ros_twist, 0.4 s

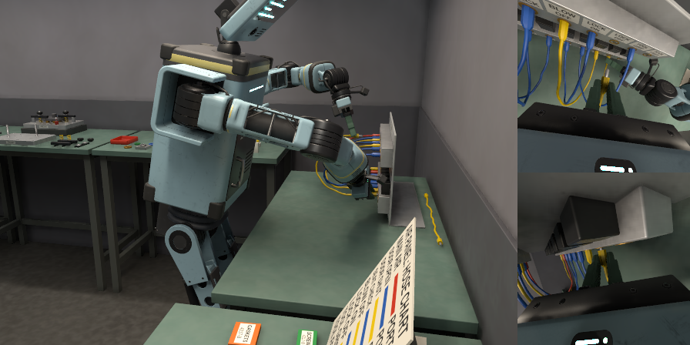R 464 217 75, 35 71 -62, 2 -66 -75, 13. L 392 297 267, 34 -26 -90, 1 -96 28, 13. Base. Camera 459 -1394 577, -23 94 -26, 97 23 -1

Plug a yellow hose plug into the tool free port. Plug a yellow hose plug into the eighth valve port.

right_twist: {linear: {x: 0.029, y: -0.008, z: 0.000}, angular: {x: -0.01, y: -0.02, z: -0.03}}
right_gripper: {position: 0.000}
left_twist: {linear: {x: 0.000, y: 0.000, z: 0.000}, angular: {x: 0.00, y: 0.00, z: 0.00}}
left_gripper: {position: 0.000}
cmd_vel: {linear: {x: -0.001, y: 0.000}, angular: {z: 0.002}}
